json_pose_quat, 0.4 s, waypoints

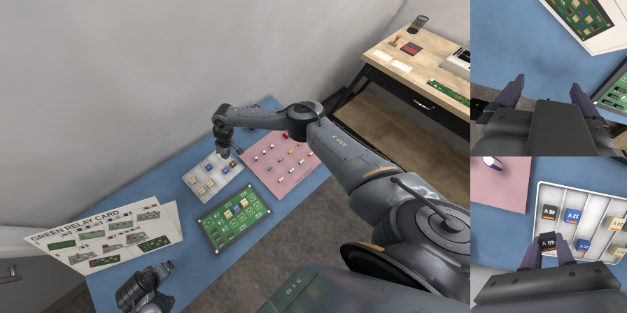R 551 -245 946, 1 0 -100, -44 90 -1, 30. L 276 250 960, 0 0 -100, 17 -99 0, 94. Base. Camera 209 -38 1738, 34 -27 -90, -61 -79 0
{"right": {"position": [0.551, -0.245, 0.946], "rotation": [0.004, -0.226, 0.974, -0.003], "gripper": 0.030}, "left": {"position": [0.276, 0.250, 0.960], "rotation": [0.000, -0.997, -0.083, 0.000], "gripper": 0.094}, "base": [0.000, 0.000, 0.000]}

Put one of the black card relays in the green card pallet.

{"right": {"position": [0.478, -0.237, 0.947], "rotation": [-0.001, -0.577, 0.817, 0.000], "gripper": 0.021}, "left": {"rotation": [0.001, -0.996, -0.084, 0.000]}}
